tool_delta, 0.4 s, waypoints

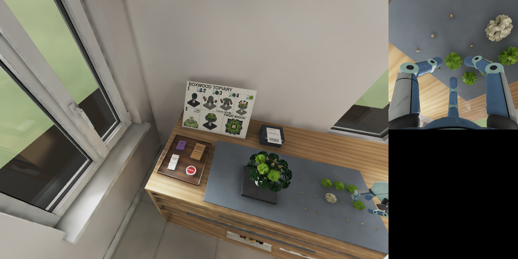R 745 720 221, -1 100 0, -9 0 100, 50, tips 0 -33 146, 29 16 147, -28 17 146. Base. Head 15 48. Camera 1570, 0 74 67, 100 0 0

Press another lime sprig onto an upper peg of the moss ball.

R500501535500500500499t500501500i500500500m500500500
